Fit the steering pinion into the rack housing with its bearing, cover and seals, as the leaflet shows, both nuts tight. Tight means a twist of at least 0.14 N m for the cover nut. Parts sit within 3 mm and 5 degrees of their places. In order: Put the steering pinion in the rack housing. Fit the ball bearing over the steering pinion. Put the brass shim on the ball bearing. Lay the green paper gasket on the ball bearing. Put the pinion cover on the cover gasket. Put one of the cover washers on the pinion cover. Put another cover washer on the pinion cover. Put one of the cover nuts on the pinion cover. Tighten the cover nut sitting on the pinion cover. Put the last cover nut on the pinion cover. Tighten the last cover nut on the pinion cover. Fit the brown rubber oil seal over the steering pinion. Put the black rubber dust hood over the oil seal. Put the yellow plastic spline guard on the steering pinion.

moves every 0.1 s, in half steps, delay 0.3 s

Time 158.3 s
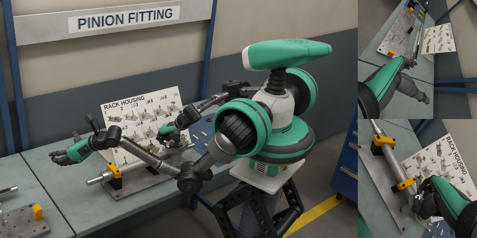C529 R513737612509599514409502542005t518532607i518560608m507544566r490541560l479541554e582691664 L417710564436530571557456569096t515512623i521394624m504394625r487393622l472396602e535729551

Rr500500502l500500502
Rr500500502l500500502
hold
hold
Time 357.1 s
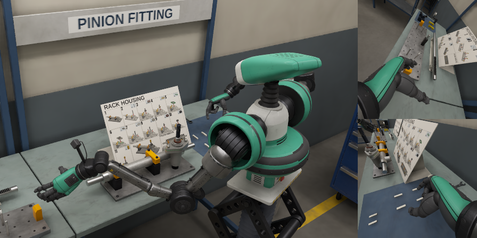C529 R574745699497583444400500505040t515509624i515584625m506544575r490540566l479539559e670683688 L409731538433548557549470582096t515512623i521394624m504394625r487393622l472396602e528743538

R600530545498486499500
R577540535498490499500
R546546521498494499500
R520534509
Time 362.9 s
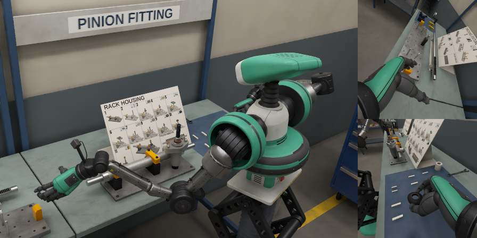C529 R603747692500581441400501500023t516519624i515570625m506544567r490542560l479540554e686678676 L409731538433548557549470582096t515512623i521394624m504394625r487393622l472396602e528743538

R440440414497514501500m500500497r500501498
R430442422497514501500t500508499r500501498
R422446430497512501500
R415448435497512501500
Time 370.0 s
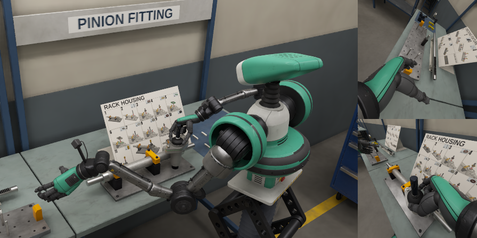C529 R523734620477580444406497535027t521519624i514577624m506545563r490543557l478542551e623699693 L410731538433548557549470582096t515512623i521394624m504394625r487393622l472396602e528743538

R495490502
hold
hold
R494496504t502539486i507458485
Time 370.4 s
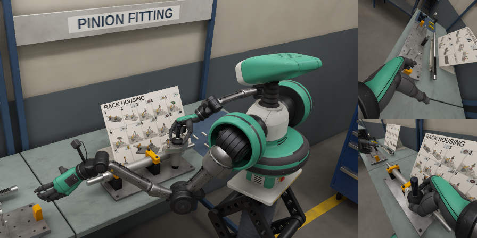C529 R523733620478580445406498535027t519519624i514577624m506545563r490543557l478542551e623698693 L409732538433548557549470582096t515512623i521394624m504394625r487393622l472396602e528743538

R494500504t500514497i502485498
Rt500499500i500501500
Ri499503500
Rt500501500
Rt500501500i500503500
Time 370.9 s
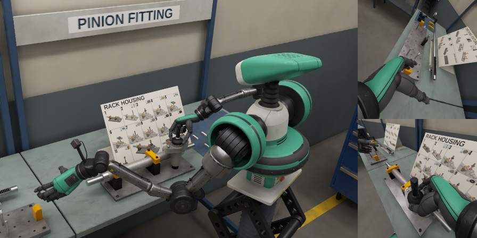C529 R523733620478580445407499536028t519518624i515576625m506545563r490543557l478542551e622698693 L409731538433548557549470582096t515512623i521394624m504394625r487393622l472396602e528743538

Rt499497499i500506500m500499502r500499501l500499501
Rt497494499m500499505r500499502l500500503
Rt496495500i501503501m500500506r500497504l500498505
Rt497498500i501500500m500500506r500498506l500499503
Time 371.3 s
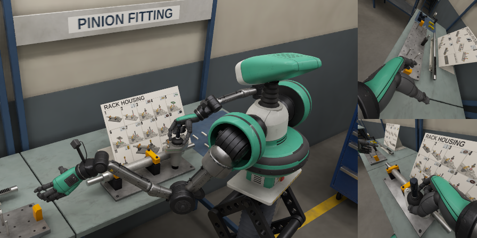C529 R523733621478580445407499536033t519514624i514579625m506545563r490543557l478542551e622698693 L409731538433548557549470582096t515512623i521394624m504394625r487393622l472396602e528743538

Rt499502501i501498501m500500506r500499505l501497504
Rm500499505r500500504l501499503
Rl501499503
R503490503t499505500i500495500r500500502l500500502
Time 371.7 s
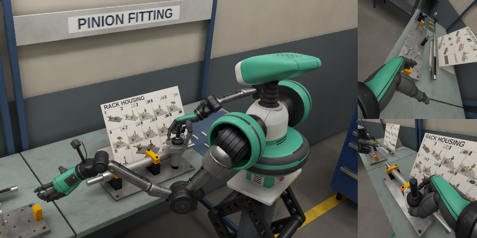C529 R522733621478580445407498536040t516509624i514584625m506545568r490541560l478540555e622698693 L409732538433548557549470582096t515512623i521394624m504394625r487393622l472396602e528743538

R506474511t499509500m500500501r500500502
R512464532t500508500i500495500e527464512
R521464560t500497500i500494500e555460514
R536472585t501506499i501489499m500500499r500500499
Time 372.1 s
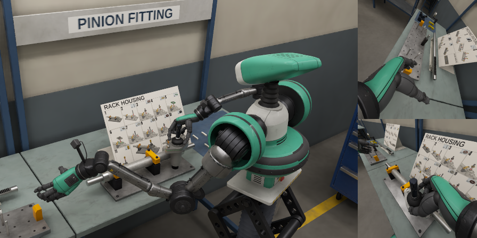C529 R523733621478580445407498536036t515511625i515582626m506544574r490540565l479539558e622698694 L409731538433548557549470582096t515512623i521394624m504394625r487393622l472396602e528743538

R549484595500502500500t500508498i501488498m500500498r500500498l501501498
R559498597500506500500t500505500i500500499m499500500r499500500l501500500
R565506598498508499500i500505500m500500501r500500501
R567510599498508499500t500497501i499506501
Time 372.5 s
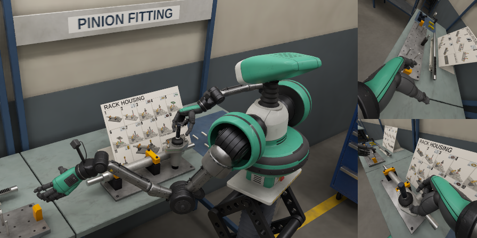C529 R526726629477580445407498536028t515516625i515575626m506544574r490540566l478539559e633691696 L409732538433548557549470582096t515512623i521394624m504394625r487393622l472396602e528742538

R567510599498508499500
R570512598498508499500
R573514597500508500500
R577516592500508500500
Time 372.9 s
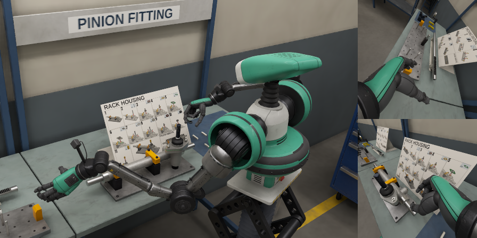C529 R540726651475580446409498540022t515521625i515573625m506544574r490540566l479539559e656686693 L409732538433548557549470582096t515512623i521394624m504394625r487393622l472396602e529742538

R582518585498508499500
R590520578498508499500e572476447
R595524572500506500500e565482444
R598526564500506500500e559486443
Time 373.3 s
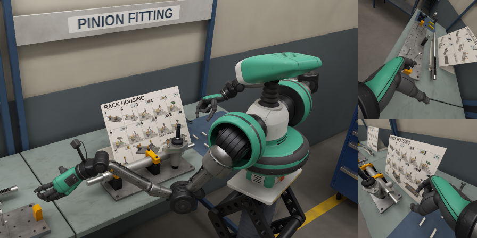C529 R555729670471580447411498546023t515520625i515573625m506544574r490540566l479539559e675681685 L409731538433548557549470582096t515512623i521394624m504394625r487393622l472396602e529742538

R602528555498506499500e559486439
R606528548498508499500
R609532541499508497500
R611530537500508500500
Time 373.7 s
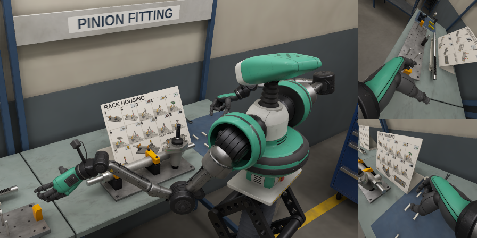C529 R571733684468579448414499550023t515520625i515573625m506544574r490540566l479539559e688676673 L409732538433548557549470582096t515512623i521394624m504394625r487393622l472396602e528743538

R612534529500506500500
R614534525500506500500
R614534525498506499500
R614536525498506499500
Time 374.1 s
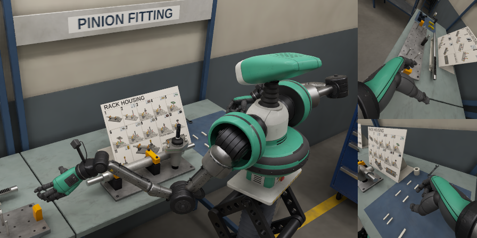C529 R593739693466579449417500556023t515520625i515573625m506544574r490540566l479539559e698675660 L409732538433548557549470582096t515512623i521394624m504394625r487393622l472396602e528743538

R611538526498506499500
R594542521501506498500
R566550514501504498500
R533544509
